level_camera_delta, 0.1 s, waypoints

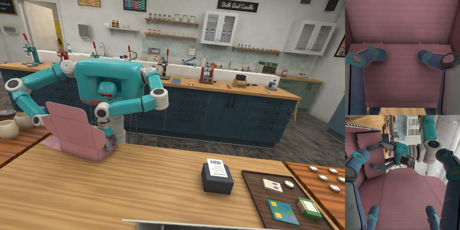R -522 456 767, 96 -9 -25, -24 -69 -68, 119, tips 0 -66 123, 66 0 123, 0 66 123, -66 0 123. L -317 542 709, -1 100 0, -50 0 86, 59, tips 0 37 123, 39 0 123, 0 -36 123, -36 0 123. Base. Camera 1387, 4 41 91, 100 -9 0

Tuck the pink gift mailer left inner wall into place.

R500505500500501500507t500492498i500500500m500500500r495500499 L502505500500500500501t500500500i500500500m500499500r499500500 B500500500
